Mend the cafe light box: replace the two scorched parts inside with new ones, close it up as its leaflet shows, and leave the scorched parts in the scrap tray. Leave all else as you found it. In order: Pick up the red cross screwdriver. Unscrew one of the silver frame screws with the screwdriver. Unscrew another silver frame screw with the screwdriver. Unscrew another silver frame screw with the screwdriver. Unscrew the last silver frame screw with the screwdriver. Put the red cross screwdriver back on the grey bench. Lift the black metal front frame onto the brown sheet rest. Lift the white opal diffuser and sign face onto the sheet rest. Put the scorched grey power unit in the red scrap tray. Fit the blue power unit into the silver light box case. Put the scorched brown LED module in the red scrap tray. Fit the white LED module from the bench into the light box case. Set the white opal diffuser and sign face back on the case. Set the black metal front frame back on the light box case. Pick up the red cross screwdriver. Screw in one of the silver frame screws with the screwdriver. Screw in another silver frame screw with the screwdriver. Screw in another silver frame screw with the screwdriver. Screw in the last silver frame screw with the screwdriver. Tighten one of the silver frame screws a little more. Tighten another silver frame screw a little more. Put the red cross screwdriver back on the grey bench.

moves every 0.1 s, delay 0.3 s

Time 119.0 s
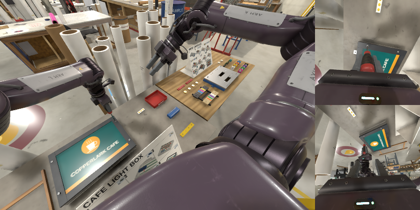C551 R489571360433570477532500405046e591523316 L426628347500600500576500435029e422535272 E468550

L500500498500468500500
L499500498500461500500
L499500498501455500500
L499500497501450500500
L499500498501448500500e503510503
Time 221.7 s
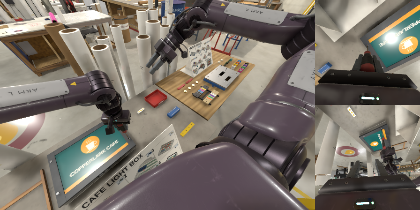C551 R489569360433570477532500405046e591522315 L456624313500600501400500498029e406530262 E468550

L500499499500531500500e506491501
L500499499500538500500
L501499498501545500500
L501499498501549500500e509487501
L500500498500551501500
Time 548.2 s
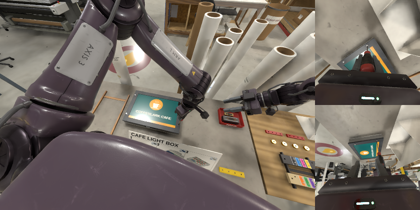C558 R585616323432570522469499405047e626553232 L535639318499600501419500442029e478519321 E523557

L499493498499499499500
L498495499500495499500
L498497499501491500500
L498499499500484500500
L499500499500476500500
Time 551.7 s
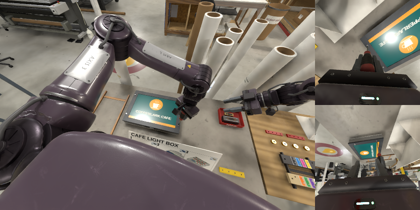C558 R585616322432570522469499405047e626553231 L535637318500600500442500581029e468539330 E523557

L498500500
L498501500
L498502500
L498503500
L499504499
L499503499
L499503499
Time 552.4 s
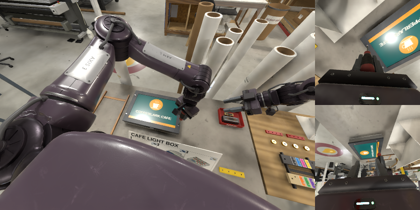C558 R585616322432570522469499405047e626553231 L535638318500600500442500582029e468540331 E523557

hold
L498502499500504499500
L498502499500509499500
L499502499500517500500
L499502499500524500500
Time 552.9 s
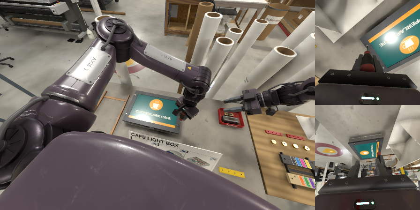C558 R585616323432570522469499405047e626553232 L535639319500600501443499582029e468540331 E523557

L499502499500532500500e504492497
L499502499500539500500
L499501499500545500500
L499501499500550500500e507487495
L499501499500552499500
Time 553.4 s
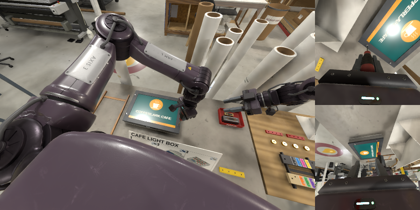C558 R585615323432570522469499405047e626553232 L535638319500600501483499599029e470536329 E523557

L499502499500552499500e508486494
L499502499500552500500
L499502499500552500500
L499501499500552499500e509487492
L499501499500553499500
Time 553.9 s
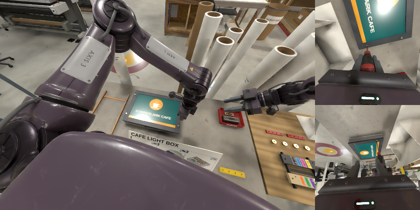C558 R585615323432570522469499405047e626553232 L536639319500600500576500564029e474528326 E523557

L499501499500553499500
L499501499500552499500
L499501499500552499500e504498497
L499502498500552499500e500503501
L499502499500552499500e499504502
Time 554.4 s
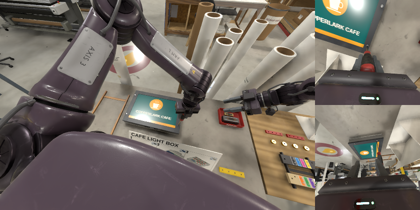C558 R585616323432570522469499405047e626553232 L536639319499600499598501481029e478521322 E523557

L498502499500552499500e500501500
L498502499500552499500e499502501
L498502499500552499500e500502501
L499502500499552499500e500502501
L499502500499551499500e498505503
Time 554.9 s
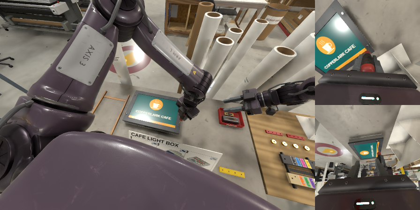C558 R585615323432570522469499405047e626553232 L535639318499600500539501408029e478520322 E523557

L498502499500547499500
L498502499500543499500e499504503
L499502499500536499500
L499502499499528499500
L499502499499520499500
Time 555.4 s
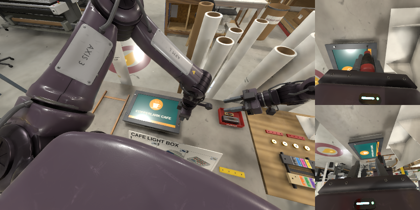C558 R585615323432570522469499405047e626553232 L535639318499600501449500414029e477520322 E523557

L499502499500513500500e500505502
L499502499500507500500
L498502499
hold
hold
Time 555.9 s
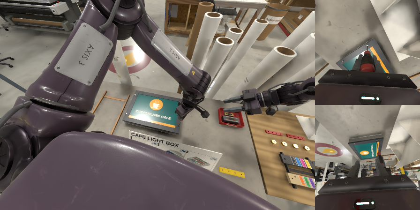C558 R585615323432570522469499405047e626553232 L535639318499600501419499442029e478520321 E523557

L499499499
L499497499
L499494498
L499493498500499499500
L498495499500496499500
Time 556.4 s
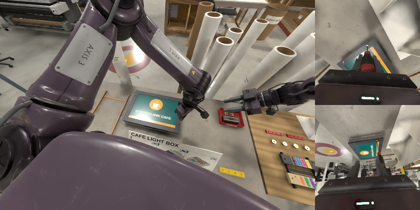C558 R585615323432570522469499405047e626553231 L535639318499600501419500442029e477520321 E523557

L497498499500491500500
L498499499500483500500
L499500500500476500500
L499500500500468500500
L499499499500461500500
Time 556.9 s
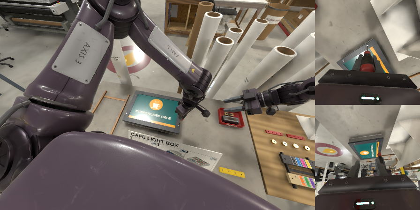C558 R585615323432570522469499405047e626553231 L535637318500600500428500430029e475520322 E523557

L499499499500456499500
L499499499500451500500
L499499499500449500500
L499500499500449500500e498514505
L499500500500449500500
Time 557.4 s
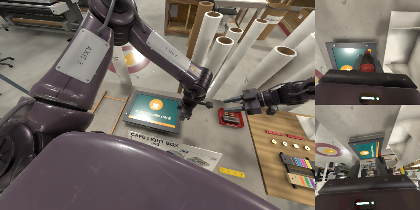C558 R585615323432570522469499405047e625553231 L535637318500600500487500401029e472527326 E523557

L499499500501448500500
L499500500501448500500
L499500500500449500500
L499499500500449500500e498513503
L498499500500448500500
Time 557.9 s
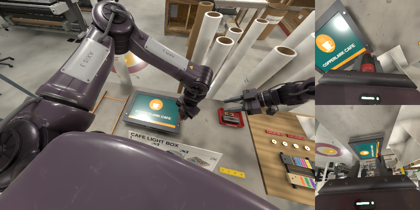C558 R585615322432570522469499405047e625553231 L536637318500600500575500434029e470535329 E523557

L498499499500448500500e501503501
L499499499500449500500e502500500
L498500499501449500500e502497499
L498500499500449500500e500501500
L498498500500449499500e500500500
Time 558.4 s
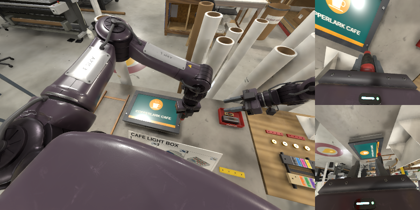C558 R585616323432570522469499405047e626553231 L536638318500600500594500535029e469540330 E523557

L497498500500448500500e500501500
L497499500500448500500e501499499
L498499499500449500500e501500499
L498498499500453500500
L498498499500458500500e501499500
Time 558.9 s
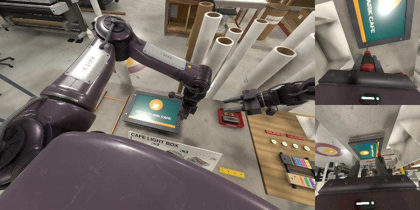C558 R585615322432570522469499405047e626553231 L535637318500600500532500595029e468539330 E523557

L498499499500465500500
L498500499500473500500e501501500
L498500499500481499500
L498499500500488499500
L498499500500494500500
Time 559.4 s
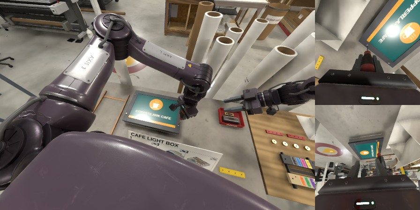C558 R585615322432570522469499405047e626553231 L535637318500600500452500588029e468539330 E523557

hold
hold
L498500498
L498501498
L498502499
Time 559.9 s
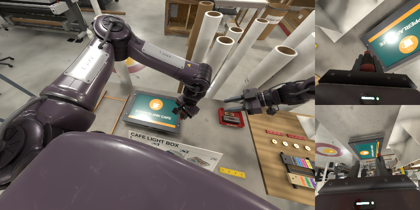C558 R585615322432570522469499405047e626553231 L535636319500600500442500581029e467539331 E523557

L498503499
L498503499
L498502499
L498502499
L498503499
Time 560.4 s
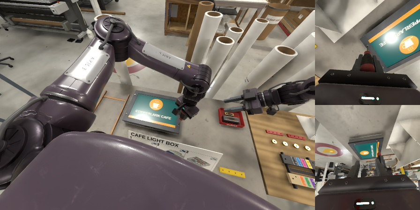C558 R585615322432570522469499405047e626553231 L535638318500600500442500582029e467540331 E523557

L498502499500504500500
L498502499500509500500
L498502499500517501500
L499502500499524501500
L499502500499532501500e506491497
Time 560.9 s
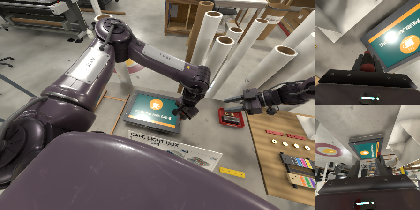C558 R585615323432570522469499405047e626553231 L535638318500600501446499584029e467540331 E523557

L499502499500539500500
L499502498501546500500
L499502499500550500500e509488495
L499502499500552500500
L499502499500552500500
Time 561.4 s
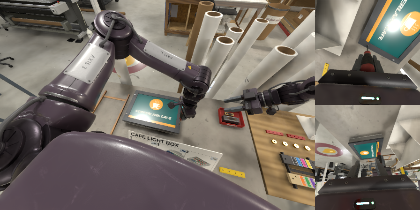C558 R585615323432570522469499405047e626553232 L535638319500600501509499600029e470535329 E523557

L499502499500552500500e510486493
L499502499500552500500
L499502498500552499500
L499503498500552499500e509487491
L499502498500553499500
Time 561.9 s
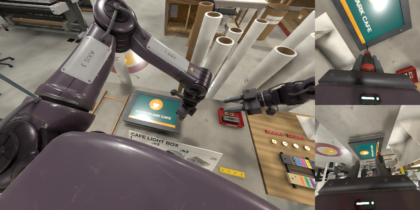C558 R585615323432570522469499405047e626553232 L535639319500600500583501556029e474528326 E523557

L499502498500553499500
L499502498500552499500e505496496
L499502498500552499500e502502500
L499502498500552499500e502502500
L498502498500552499500e501503501
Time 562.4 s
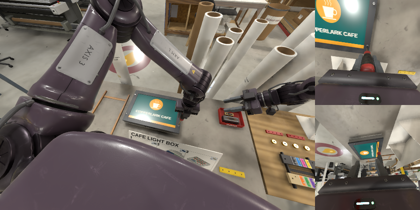C558 R585615323432570522469499405047e626553232 L535639319499600500589501454029e477521322 E523557

L498502498499553499500e501502501
L499502499499553500500e501503501
L499502498499552500500e501504501
L498502498499551499500e500503501
L498502498499548499500e499504503
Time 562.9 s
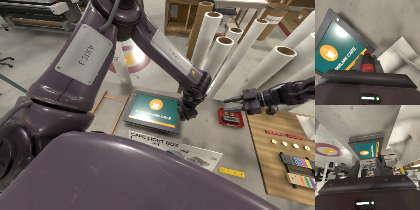C558 R585615323432570522469499405047e626553232 L535639318499600500520501402029e477521322 E523557

L498502498499543500500
L499502499499536500500e501505502
L499502499499529500500
L498502499499520500500
L498502498499513500500
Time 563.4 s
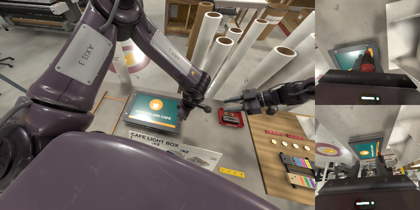C558 R585616323432570522469499405047e626553232 L535639318499600501438500422029e477521322 E523557

L498502498499507500500
hold
hold
L498499498
L498496498
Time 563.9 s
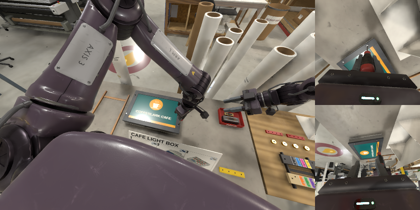C558 R585615323432570522469499405047e626553232 L535639318499600501419500441029e478520321 E523557

L498493498
L498492498
L498495499500496499500
L498498499501490499500
L499499499501483500500
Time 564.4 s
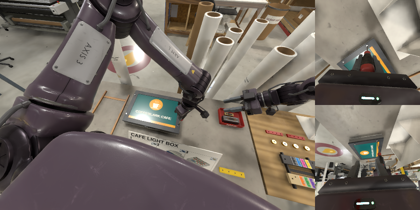C558 R585615322432570522469499405047e625553231 L535637318499600500419499442029e476518321 E523557

L500499499500477500500
L499500500500469500500
L499500500500461500500
L499500499500455500500
L499499498500451499500
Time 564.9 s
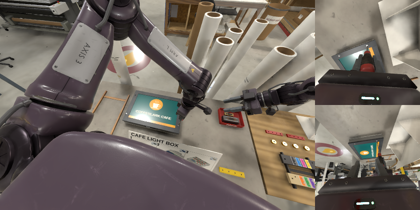C558 R585615323432570522469499405047e625553231 L535637318500600500446500416029e474521323 E523557

L499499499500449499500
L499499499500449500500
L499499499500449500500
L499500499500449500500
L499500500500449500500e499513503
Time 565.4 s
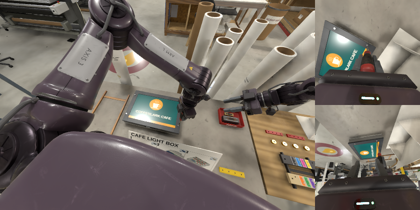C558 R585615323432570522469499405047e626553231 L535637318500600500535500406029e471530328 E523557

L499499500500448500500
L499498500500448500500
L499499499500449500500
L499500500500449500500e503503500
L499499500500448500500
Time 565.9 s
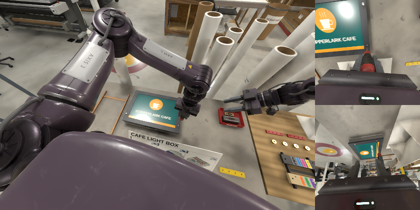C558 R585615322432570522469499405047e626553231 L535636318500600500597500477029e468537330 E523557

L499499500501449500500e502500499
L497500499500449500500e501499499
L497498500500449500500e501498500
L498498500500448500500e501500500
L498500499500448500500e501503500
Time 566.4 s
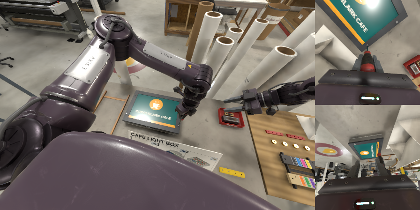C558 R585615322432570522469499405047e626553231 L535636318500600500573500568029e468538330 E523557

L498500499500449500500e501501500
L498498499500453499500
L498499499500458500500e500501500
L497500499500465500500e503496498
L498499500500473500500
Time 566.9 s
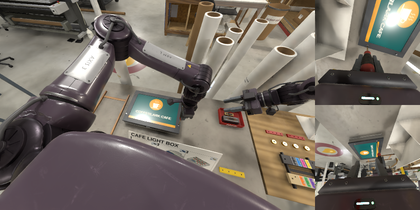C558 R585616323432570522469499405047e625553231 L535637318500600500487500599029e467540331 E523557

L499499499500481500500
L498500499500487500500
hold
hold
hold
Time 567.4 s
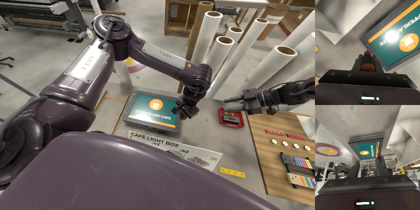C558 R585615322432570522469499405047e626553231 L535636318500600500443500582029e467539331 E523557

L499500500
L499501500
L499503500
L499504500
L499503500
L499503499
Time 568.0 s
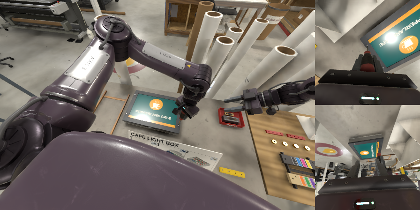C558 R585615322432570522469499405047e626553231 L535637319500600500442500582029e467540331 E523557

L498503499
hold
L498502499500504500500
L498502499500509500500
L498502499500516500500e504494498
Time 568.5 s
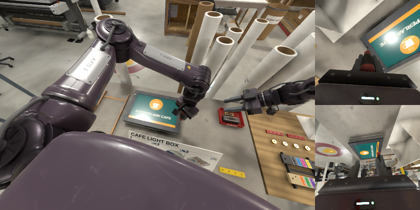C558 R585615323432570522469499405047e626553232 L535639319500600500443500582029e468541331 E523557

L498502500500524500500
L499502500500533500500
L499502499501539500500
L499502499501545500500e508488496
L499502500500550500500
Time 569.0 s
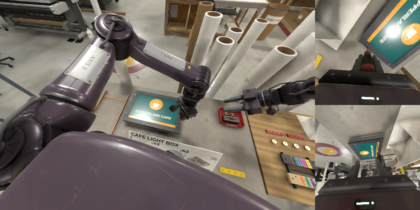C558 R585615323432570522469499405047e626553232 L535639319500600500483500599029e469538330 E523557

L499502500500552500500
L499502499501552499500e509486493
L499502499501552499500
L499502499501552499500
L499502499501552499500e510487492
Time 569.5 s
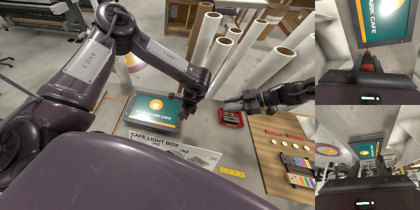C558 R585616323432570522469499405047e626553232 L535639319500600499563501578029e472531328 E523557

L499502499501552499500
L499502499501552499500
L499502499501552500500
L499502499500553499500e506496495
L499502499500553499500e501502500
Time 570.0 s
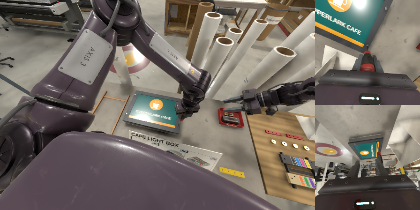C558 R585616323432570522469499405047e626553232 L535640319500600500600500492029e476523323 E523557

L499502499500552499500e501502500
L499502499500552499500e501502500
L499502499500552499500e499505503
L499502499500552499500e500503502
L498503499500552499500e500502501
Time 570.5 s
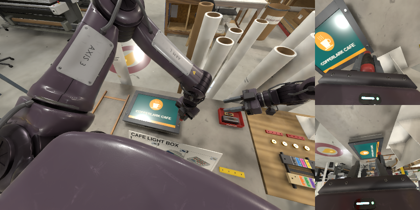C558 R585615323432570522469499405047e626553232 L535639319499600500548500412029e478521322 E523557

L498503499500552499500e499503501
L498502500500548499500e500502501
L498502500499543499500e500502501
L499502500499536499500e500504502
L499502499500528499500
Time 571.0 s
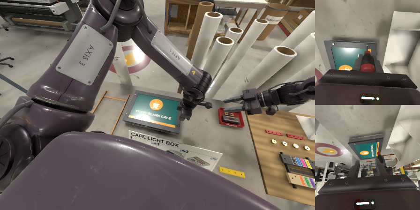C558 R585615323432570522469499405047e626553232 L535639319499600501456500410029e477521322 E523557

L499502499500520499500
L499502499500513499500e501504501
L499502499500507500500
hold
hold
